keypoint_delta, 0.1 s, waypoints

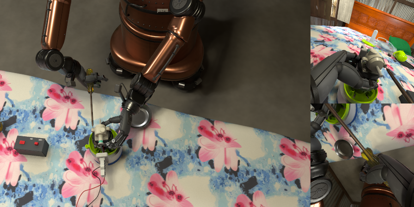R -164 1109 650, 97 20 11, -20 98 -2, 0, tips 6 42 99, 17 34 55, 4 33 55, -8 28 50. L -163 1136 453, -87 34 -35, -37 0 93, 56, tips 12 -3 105, 18 -72 105, 4 -72 105, -10 -76 102. Camera 1273, 1 89 45, 100 -1 0

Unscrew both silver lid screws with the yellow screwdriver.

R500500500500500500500500500t499503499i501502496m500502494r500502499 L499500501507502485497500512t502467494i499519497m500511498r500506501
